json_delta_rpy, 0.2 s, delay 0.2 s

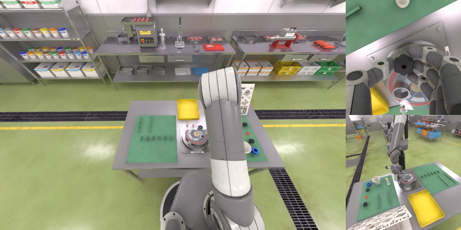R 534 99 117, 0 0 -100, -100 5 0, 32, tips 0 -28 176, 30 20 177, 0 27 178, -30 20 177. Base. Camera 7 187 911, 55 25 -80, 41 -91 0

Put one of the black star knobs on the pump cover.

{"arm": {"grip": 0.26, "thumb": {"thumb_x": 0.0, "thumb_y": -3.6, "thumb_z": 0.3}, "index": {"index_x": 0.0, "index_y": 3.2, "index_z": 0.0}, "middle": {"middle_x": 0.0, "middle_y": 2.9, "middle_z": 0.3}, "ring": {"ring_x": 0.0, "ring_y": 3.2, "ring_z": 0.0}}}
